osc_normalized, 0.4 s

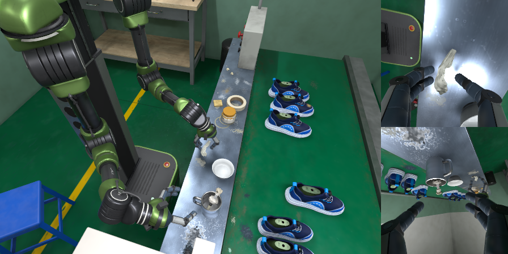R 460 -345 937, 47 67 -57, -82 58 0, 79, tips 0 -49 145, 12 48 147, -12 48 146. L 455 16 777, 1 0 -100, 100 9 1, 39, tips 0 29 146, 12 -27 147, -12 -28 147. Camera 573 -612 1680, -19 61 -77, 96 29 -1

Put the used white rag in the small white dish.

[0.000, 0.000, 0.000, 0.000, 0.000, 0.000, -0.27, 0.000, 0.000, 0.000, 0.000, 0.000, 0.000, 0.000, 0.000, 0.000, -0.004, 0.002, -0.027, 0.008, 0.008, -0.010, 0.38, 0.000, 0.000, 0.000, 0.000, 0.000, 0.000, 0.000, 0.000, 0.000]
